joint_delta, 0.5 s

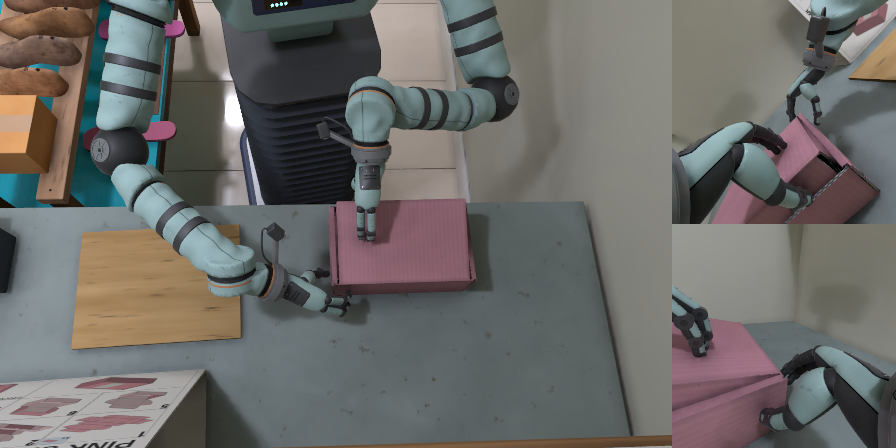R joints 54 36 -42 75 109 -54 19, 568 -38 61, -27 62 -74, 86 50 10, 43, tips 13 12 104, 18 66 105, 3 68 105. L joints 52 27 -48 122 58 -124 105, 464 29 107, 17 -3 -99, -98 13 -17, 61, tips 13 -6 105, 18 -78 105, 3 -80 105. Torso joints 263. Base. Camera 771 -115 981, -32 10 -94, 20 98 4

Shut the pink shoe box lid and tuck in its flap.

R500500500501500500501501t500500500i500501500m500500500 L547473543397742404536492t500500500i500504500m500504500 B500500500
